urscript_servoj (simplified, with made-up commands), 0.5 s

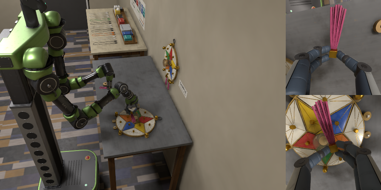R joints -34 14 95 -24 -77 -144, 540 33 909, 0 0 -100, -100 7 0, 10, tips 0 -15 145, 12 14 147, -12 10 146. L joints 9 -10 122 -38 -96 -119, 396 340 907, 0 1 -100, 17 98 1, 12, tips 0 14 145, 12 -15 146, -12 -15 146. Torso joints 668. Base. Camera 416 -1199 2110, 12 76 -64, 99 -13 4
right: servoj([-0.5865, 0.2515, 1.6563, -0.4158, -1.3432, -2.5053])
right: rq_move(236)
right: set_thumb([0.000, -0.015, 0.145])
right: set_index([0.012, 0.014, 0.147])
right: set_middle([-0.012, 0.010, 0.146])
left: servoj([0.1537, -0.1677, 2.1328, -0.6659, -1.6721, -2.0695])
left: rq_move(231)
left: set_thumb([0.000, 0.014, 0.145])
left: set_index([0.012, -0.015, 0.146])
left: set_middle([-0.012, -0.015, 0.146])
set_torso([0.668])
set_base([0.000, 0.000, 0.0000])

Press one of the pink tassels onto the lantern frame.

right: servoj([-0.5865, 0.2385, 1.6044, -0.4228, -1.2841, -2.4781])
right: rq_move(255)
right: set_thumb([0.000, -0.007, 0.142])
right: set_index([0.012, 0.002, 0.142])
right: set_middle([-0.012, 0.008, 0.145])
left: servoj([0.1537, -0.1857, 2.0781, -0.6627, -1.6150, -2.0247])
left: rq_move(255)
left: set_thumb([0.000, 0.000, 0.139])
left: set_index([0.012, -0.004, 0.142])
left: set_middle([-0.012, -0.001, 0.140])
set_torso([0.691])
set_base([0.000, 0.000, -0.0002])
